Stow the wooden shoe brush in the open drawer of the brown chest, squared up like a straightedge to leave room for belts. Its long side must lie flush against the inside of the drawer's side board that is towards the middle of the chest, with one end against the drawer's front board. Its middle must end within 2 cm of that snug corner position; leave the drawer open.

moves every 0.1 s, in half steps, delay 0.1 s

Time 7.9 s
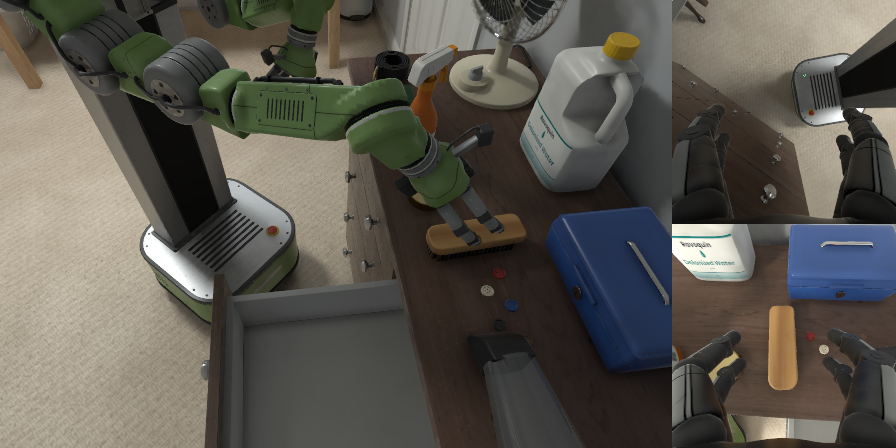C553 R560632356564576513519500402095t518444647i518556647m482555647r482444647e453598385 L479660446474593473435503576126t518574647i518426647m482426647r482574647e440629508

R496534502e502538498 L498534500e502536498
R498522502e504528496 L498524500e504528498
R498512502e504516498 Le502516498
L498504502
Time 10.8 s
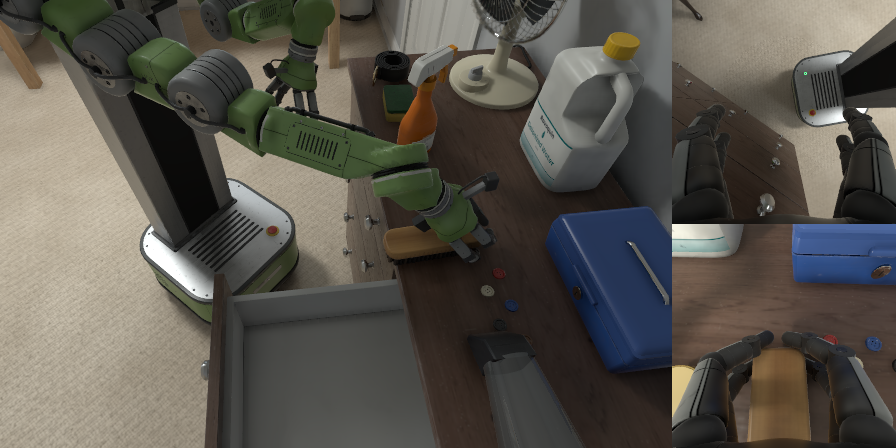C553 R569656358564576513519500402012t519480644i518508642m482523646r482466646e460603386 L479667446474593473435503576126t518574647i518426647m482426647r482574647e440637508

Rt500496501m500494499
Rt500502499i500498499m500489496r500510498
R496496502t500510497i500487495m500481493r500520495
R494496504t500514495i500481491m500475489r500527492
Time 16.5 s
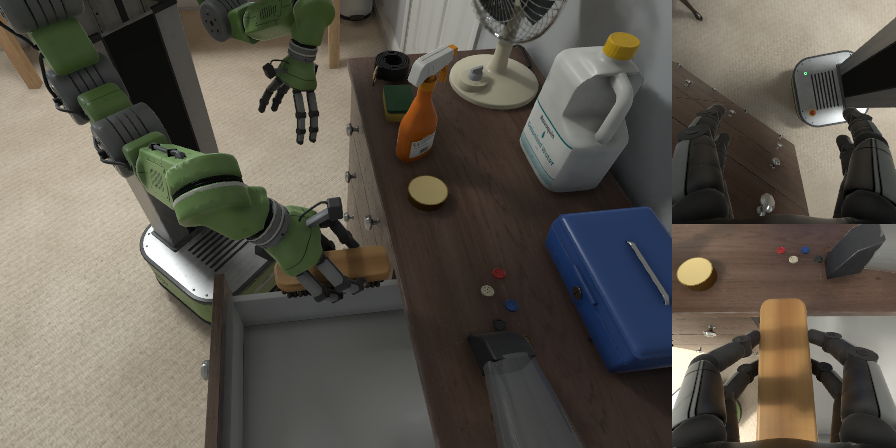C553 R510643332562578508514499401047t519469646i518532646m482528646r482473645e424624381 L479667446474593473435503576126t518574647i518426647m482426647r482574647e440637508

R459554472500502500500
R469546479498502502500
R477538485
R484526489
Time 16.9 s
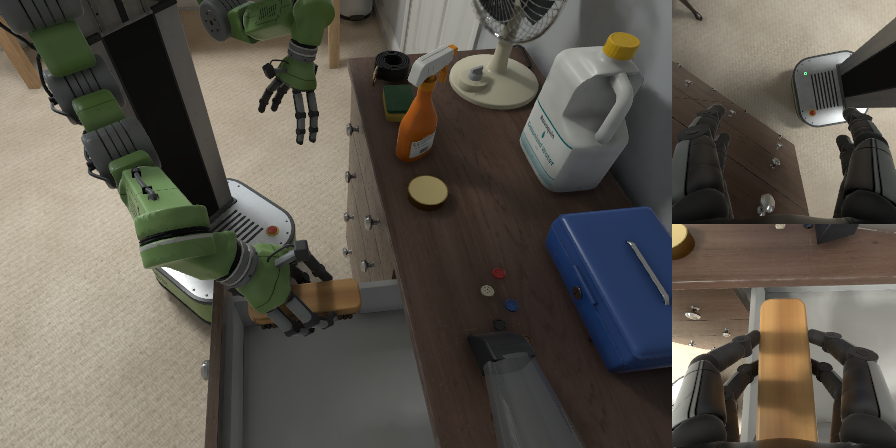C553 R501654325563577508512500401047t519469646i518532646m482528646r482473645e419629380 L479667446474593473435503576126t518574647i518426647m482426647r482574647e440637508

R490514496500502500500
hold
hold
hold
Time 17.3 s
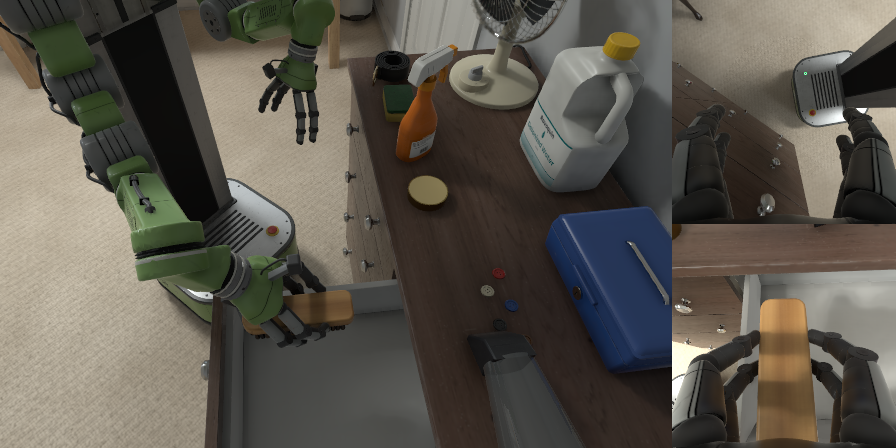C553 R498658323563578507511500401047t519469646i518532646m482528646r482473645e417630380 L479667446474593473435503576126t518574647i518426647m482426647r482574647e440637508

hold
hold
R500498502
hold
R500498502
Rm500463484r500535485
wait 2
R498522502
R500550502
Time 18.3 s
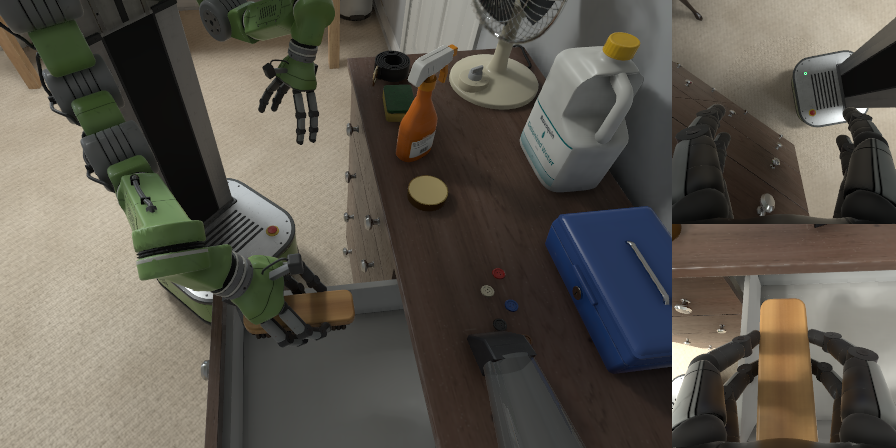C553 R499658323563578507511500401047t519469646i518532646m482528646r482473645e417630380 L479667446474593473435503576126t518574647i518426647m482426647r482574647e440637508

R498576502
R498586500
R498590500
R498582502
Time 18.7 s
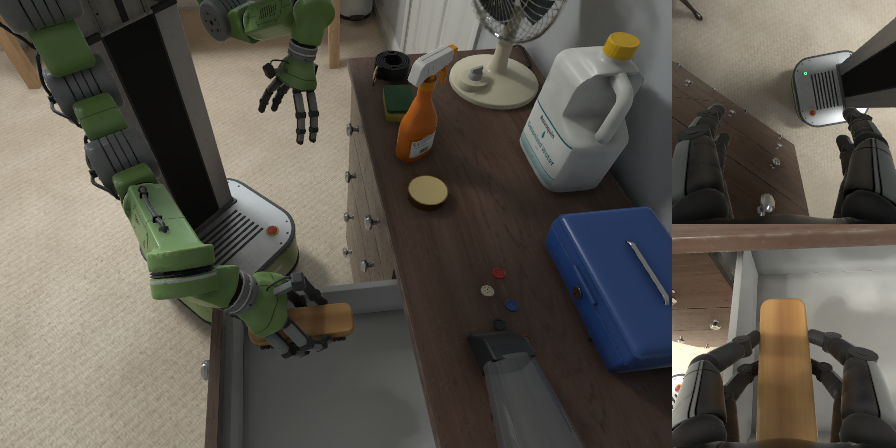C553 R499672323562578507512500401047t519469646i518532646m482528646r482473645e417635381 L479667446474593473435503576126t518574647i518426647m482426647r482574647e440637508

R498572502
R498564502
R498552502
R498542502
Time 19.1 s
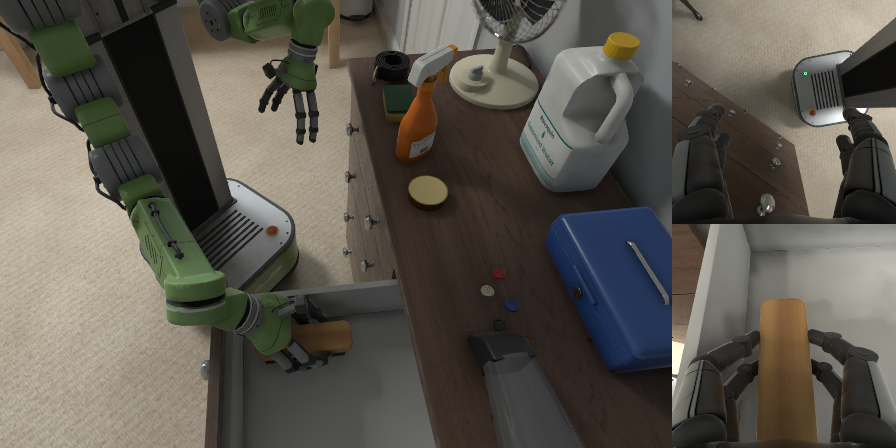C553 R499688323563578507512500401047t519469646i518532646m482528646r482473645e416640382 L479667446474593473435503576126t518574647i518426647m482426647r482574647e440637508

R500530502
R500520502
R498510502
R498502502
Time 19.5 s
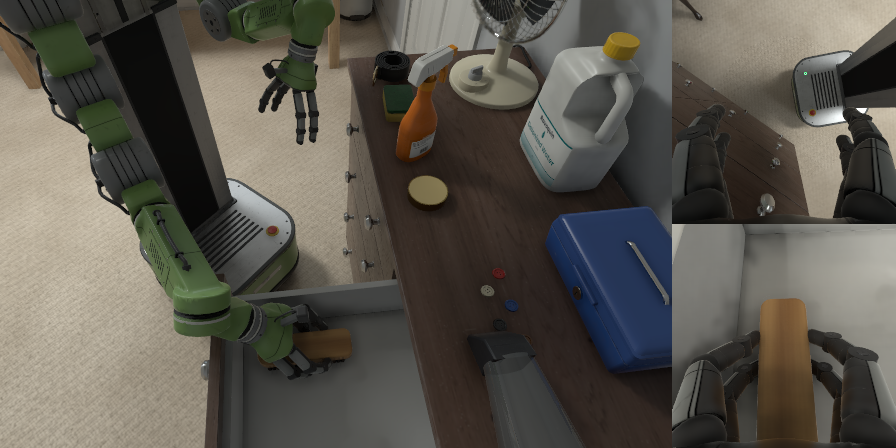C553 R499695323563578507511500401047t519469646i518532646m482528646r482473645e416642382 L479667446474593473435503576126t518574647i518426647m482426647r482574647e440637508

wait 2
Rt500516495i500477493m500480494r500519494
Rt500499500i500499500m500499500r500501500
Ri500501500m500501500r500499500
Rt500499500i500501500m500501500r500499500
Rt500499500i500501500m500501500r500499500
Rt500498500i500502500m500502500r500498500
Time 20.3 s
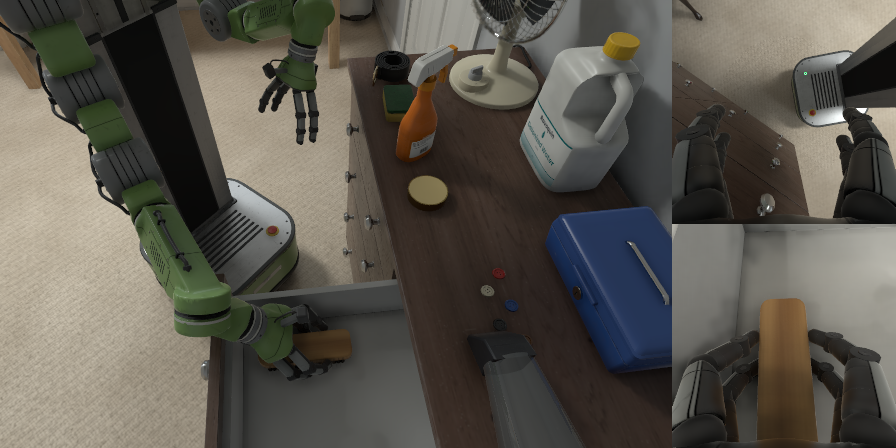C553 R499696323563578507511500401052t519466646i518535646m482531646r482470646e416642382 L479667446474593473435503576126t518574647i518426647m482426647r482574647e440637508

Rt500493500i500507500m500509500r500490500
Ri500507500m500509500
Rt500496500i500504500
Rr500496500
Rm500501501r500498501
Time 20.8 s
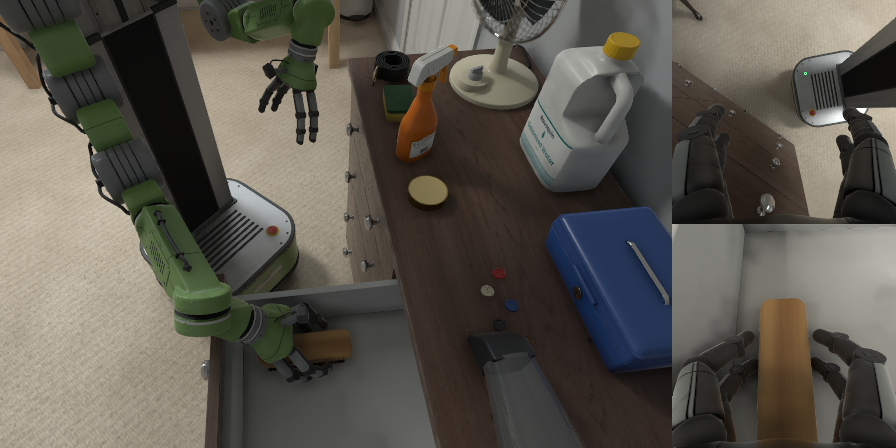C553 R499696323563578507511500401065t519460646i518541646m482539646r482462646e416642382 L479667446474593473435503576126t518574647i518426647m482426647r482574647e440637508

Rr500499501
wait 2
R500488502498500504500
R504470502499500514500
R512450500497500522500
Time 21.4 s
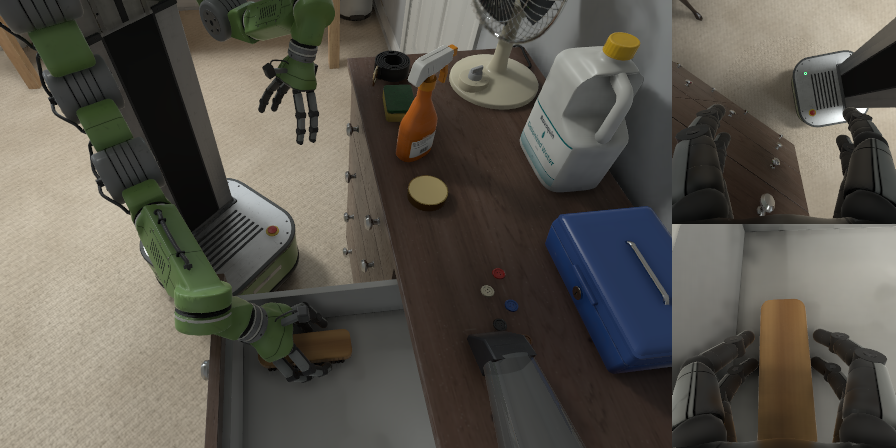C553 R499695323561579507511499401065t519460646i518541646m482540647r482460647e416641382 L479667446474593473435503576126t518574647i518426647m482426647r482574647e440637508

R518440497497500528500
R518448497499508526500
R514468495501524516500
R510486496500534506500
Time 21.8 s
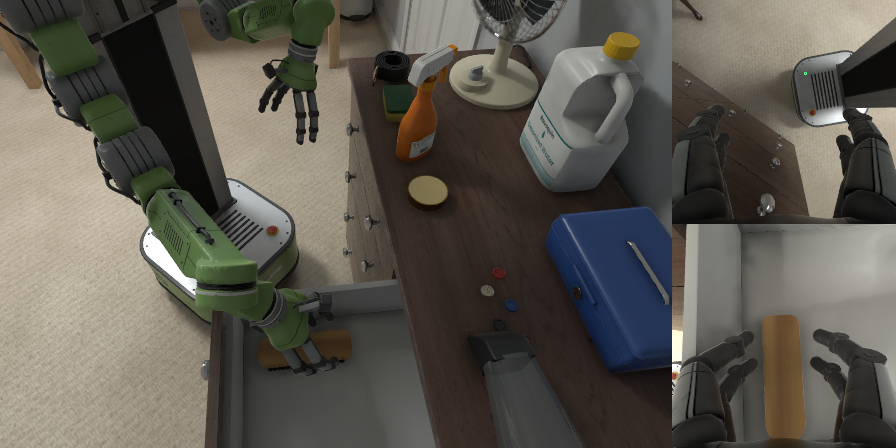C553 R502685322547588504507500400065t519460646i518541646m482540647r482460647e423633380 L479667446474593473435503576126t518574647i518426647m482426647r482574647e440637508

R510494498500538500500
R510492494500538500500
R512496494500538500500
R514496493500538500500
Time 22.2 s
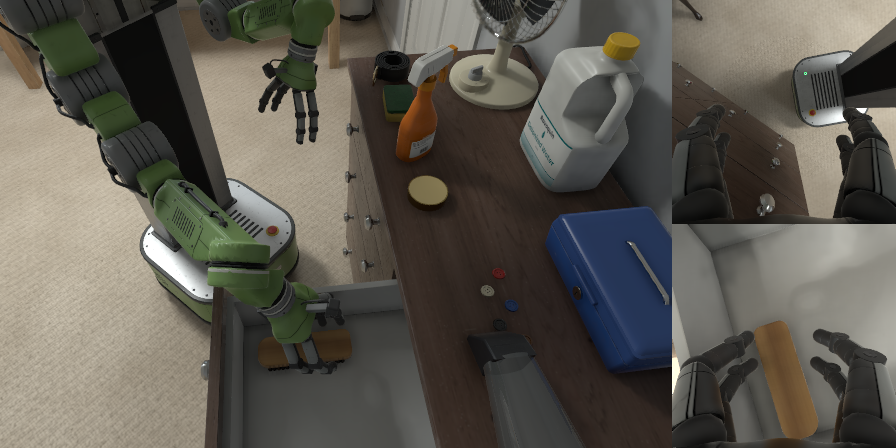C553 R504683321545589492481501402065t519460646i518541646m482540647r482460647e424634383 L479667446474593473435503576126t518574647i518426647m482426647r482574647e440637508

R514500493500538500500
R512500494502538500500
R512498492502540500500
R514498491500540500500
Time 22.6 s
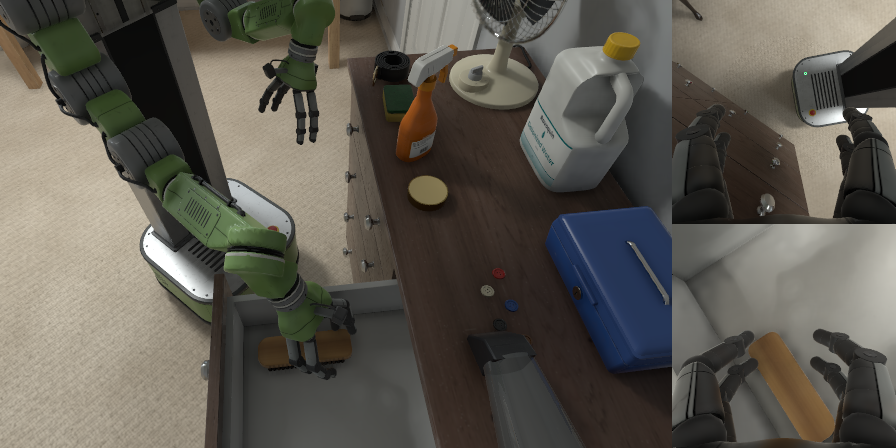C553 R507684319541589481455502411065t519460646i518541646m482540647r482460647e426633385 L479667446474593473435503576126t518574647i518426647m482426647r482574647e440637508

R514498491500538500500
R514498493500538500500
R512498492500538500500
R512500492500538500500
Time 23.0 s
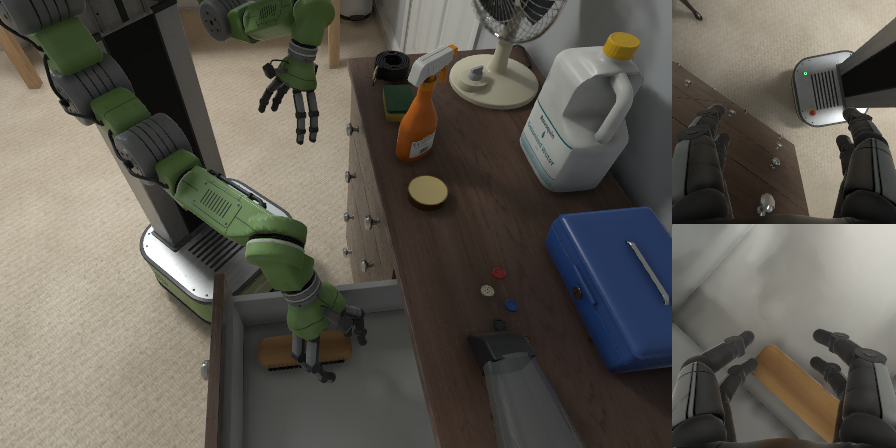C553 R510684316534589471432503427065t519460646i518541646m482540647r482460647e430631385 L479667446474593473435503576126t518574647i518426647m482426647r482574647e440637508

R510502494500538500500
R510508496500534500500
R512520496500526500500
R508532494500516500500
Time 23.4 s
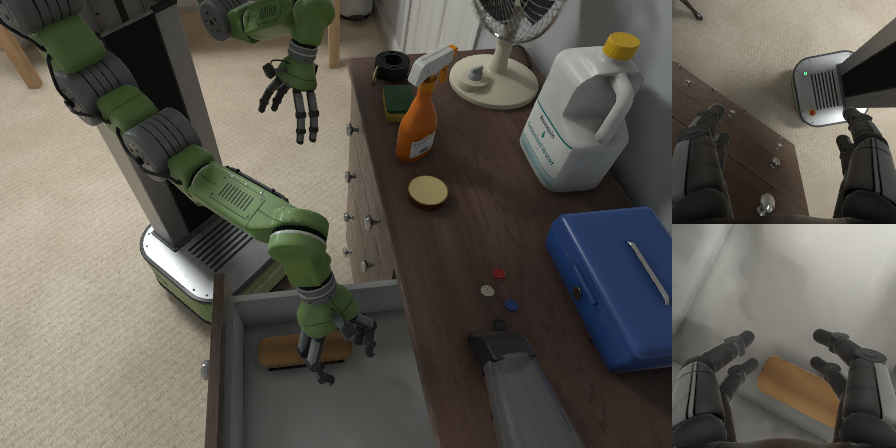C553 R512685315526590464416503446065t519460646i518541646m482540647r482460647e435629385 L479667446474593473435503576126t518574647i518426647m482426647r482574647e440637508

R504540496500508500500
R494536506504502502500
R483518517510500504500
R473504525518498507500
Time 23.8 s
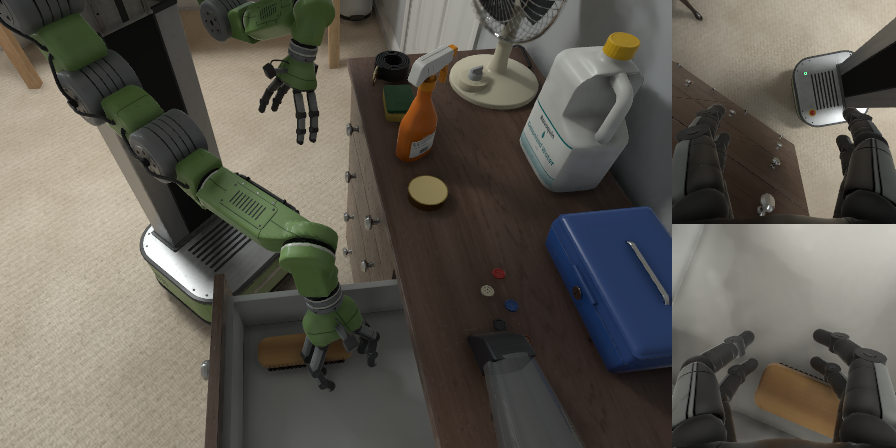C553 R512693314523591465413503451065t519460646i518541646m482540647r482460647e437628384 L479667446474593473435503576126t518574647i518426647m482426647r482574647e440637508

R465500531524498509500
R465500533526498509500
R467500531524498509500
R471502527522498509500
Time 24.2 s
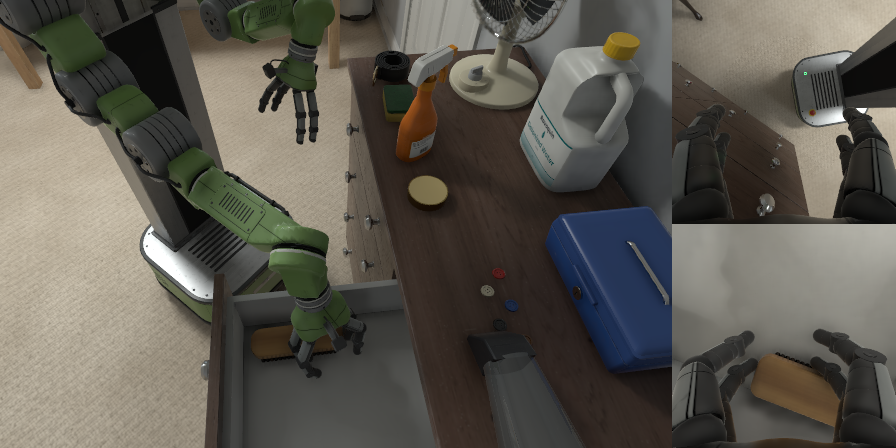C553 R506693321518596480413506451065t519460646i518541646m482540647r482460647e435627383 L479667446474593473435503576126t518574647i518426647m482426647r482574647e440637508

R475500523520500507500
R479500519516500505500
R483500515512500504500
R488500510508500504500
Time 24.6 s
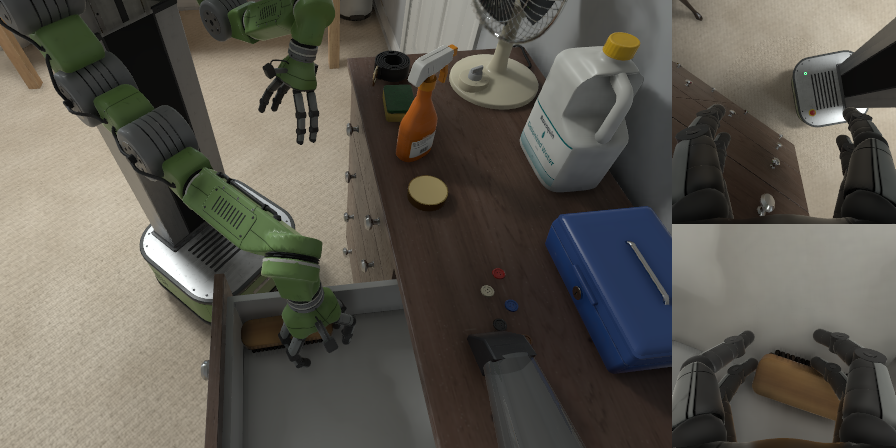C553 R501694325514599492413508451065t519460646i518541646m482540647r482459647e435624382 L479667446474593473435503576126t518574647i518426647m482426647r482574647e440637508

hold
Rm500500499
Rr500502499
hold
R502496500498500498500t500494500i500506500m500506499r500496499
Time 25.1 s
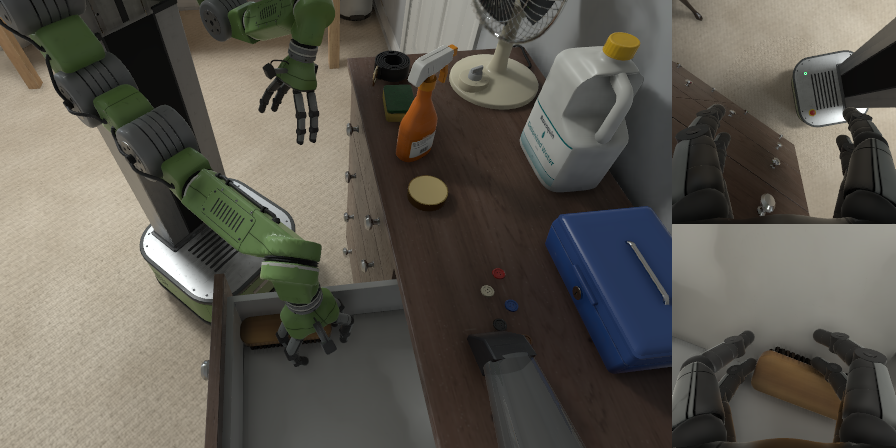C553 R500694326513599495413509451065t519460646i518541646m482541646r482458647e435623381 L479667446474593473435503576126t518574647i518426647m482426647r482574647e440637508

R510490492494500494500t500488500i500511500m500513500r500489500
R515472481488500490500t500484500i500516500m500520499r500482500
R515452475484498489500t500483500i500518500m500519500r500481500
R511430476482496491500t500485500i500519500m500517500r500482500
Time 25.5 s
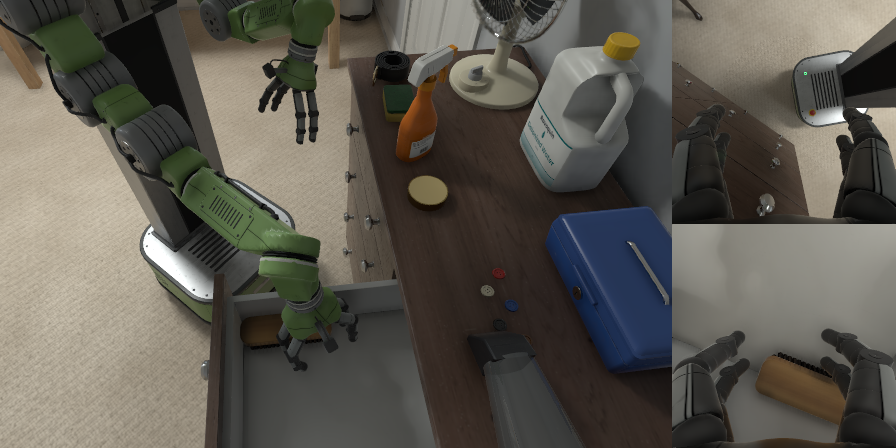C553 R503690323517598489414510450090t519446647i518553647m482556646r482446647e434624381 L479667446474593473435503576126t518574647i518426647m482426647r482574647e440637508

R505414476480494491500t500482500i500518500m500515500r500483500
R497402482478492491500t500488500r500489500
R488398494476492491500i500506500m500505500
R478400509476492493500t500498500
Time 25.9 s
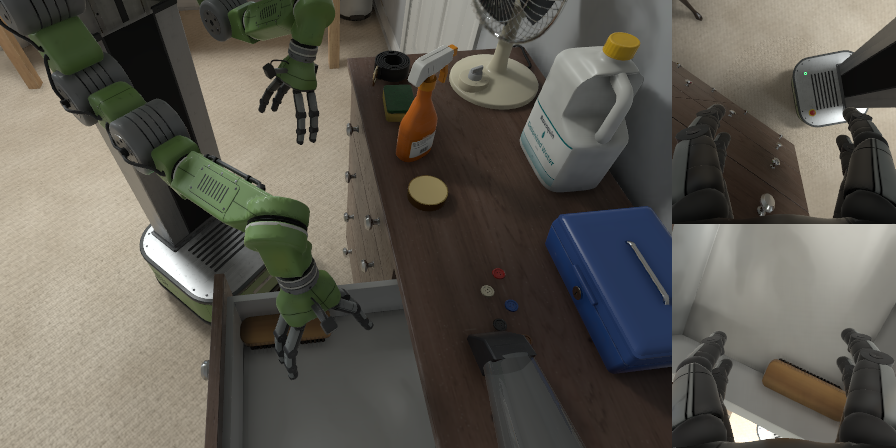C553 R503673318525594476417508445126t519427647i518573647m482574646r482426646e431623384 L479667446474593473435503576126t518574647i518426647m482426647r482574647e440637508

R469408521476492493500
R463420529480494493500
R463432533482494495500
R467444533486496495500
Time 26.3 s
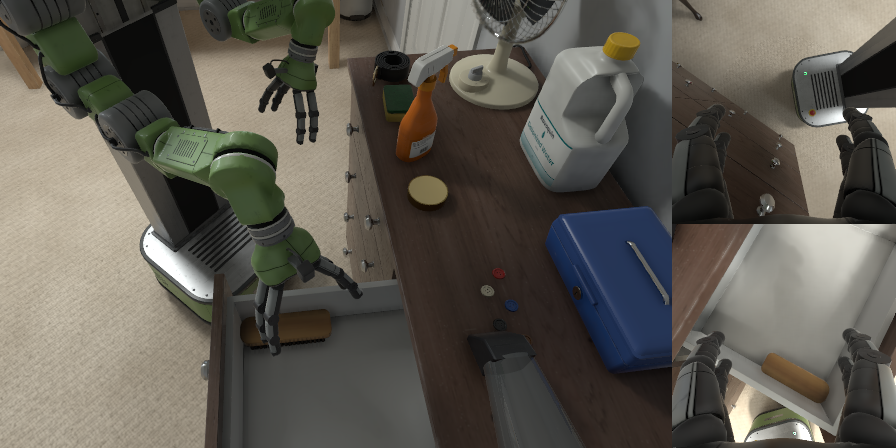C553 R497654322532587463420503440126t519426647i518574647m482574646r482426646e423625392 L479667446474593473435503576126t518574647i518426647m482426647r482574647e440637508

R471456529488496496500
R477464523492496498500
R483472517494498498500
R488482512496498498500
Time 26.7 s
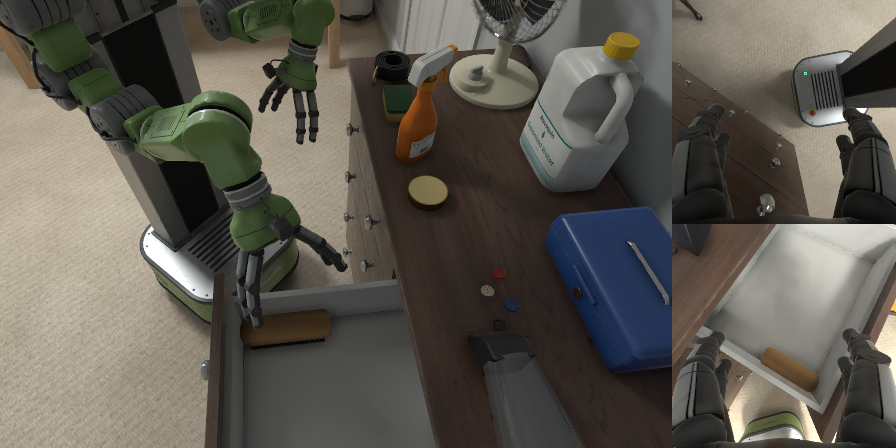C553 R492645327535583456422500437126t519426647i518574647m482574646r482426646e417627399 L479667446474593473435503576126t518574647i518426647m482426647r482574647e440637508

R494492506
hold
hold
hold
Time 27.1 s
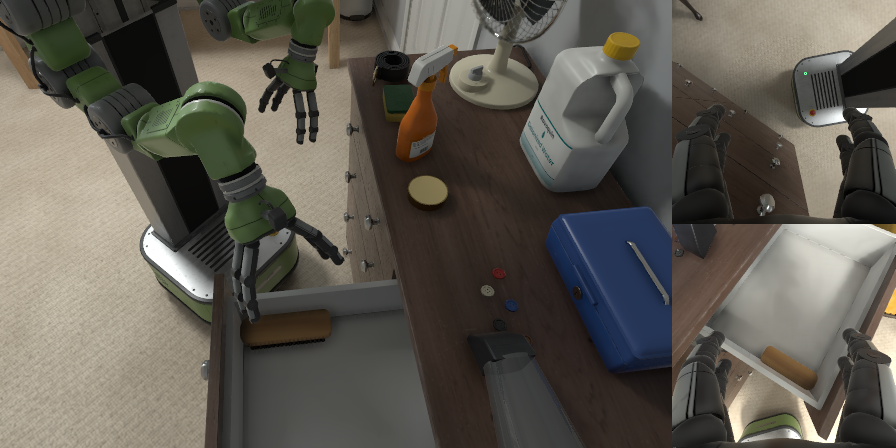C553 R491644328536582456423500437126t519426647i518574647m482574646r482426646e416627400 L479667446474593473435503576126t518574647i518426647m482426647r482574647e440637508

hold
hold
hold
hold
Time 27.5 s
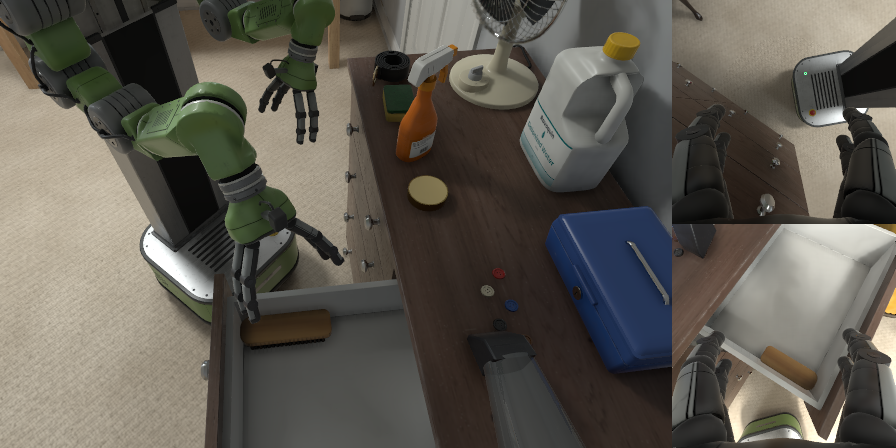C553 R491644328536582456423500437126t519426647i518574647m482574646r482426646e416627400 L479667446474593473435503576126t518574647i518426647m482426647r482574647e440637508

hold
hold
hold
hold
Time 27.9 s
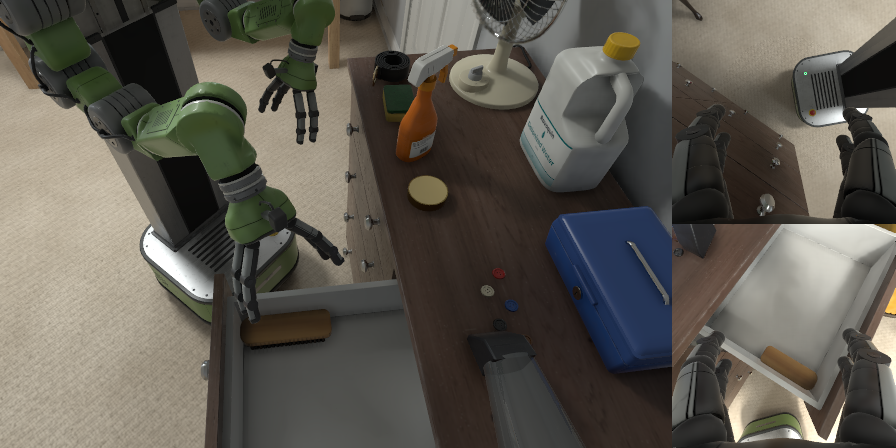C553 R491644328536582456423500437126t519426647i518574647m482574646r482426646e416627400 L479667446474593473435503576126t518574647i518426647m482426647r482574647e440637508

done
